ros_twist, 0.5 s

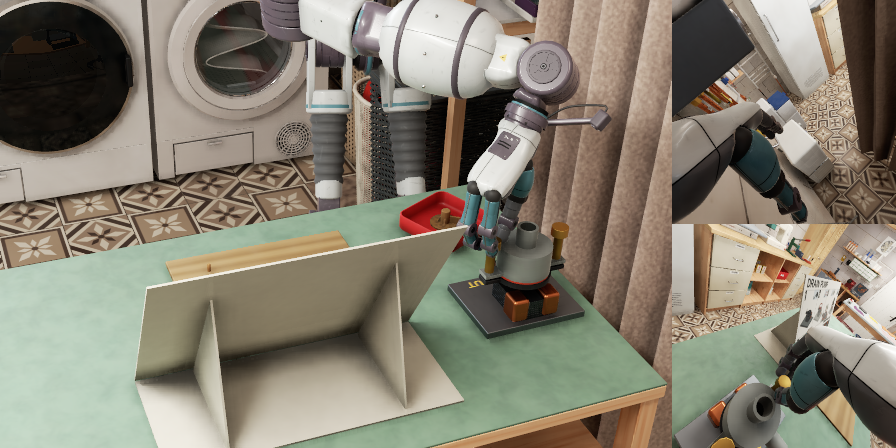R 879 48 139, 0 0 -100, 61 -79 0, 17, tips 21 40 153, 34 78 154, 9 78 155. L 572 776 198, 0 0 -100, -100 0 0, 119, tips 21 13 152, 30 -130 154, 6 -130 154. Camera 2231 -367 1035, -84 11 -53, 12 99 2

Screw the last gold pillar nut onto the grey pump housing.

right_twist: {linear: {x: 0.002, y: -0.005, z: 0.004}, angular: {x: -0.01, y: 0.01, z: 1.68}}
right_gripper: {position: 0.023}
right_thumb: {thumb_x: 0.000, thumb_y: -0.018, thumb_z: 0.001}
right_index: {index_x: 0.001, index_y: 0.013, index_z: 0.001}
right_middle: {middle_x: 0.000, middle_y: 0.012, middle_z: 0.001}
left_twist: {linear: {x: 0.000, y: 0.000, z: 0.000}, angular: {x: 0.00, y: 0.00, z: 0.00}}
left_gripper: {position: 0.119}
left_thumb: {thumb_x: 0.000, thumb_y: 0.000, thumb_z: 0.000}
left_index: {index_x: 0.000, index_y: 0.000, index_z: 0.000}
left_middle: {middle_x: 0.000, middle_y: 0.000, middle_z: 0.000}
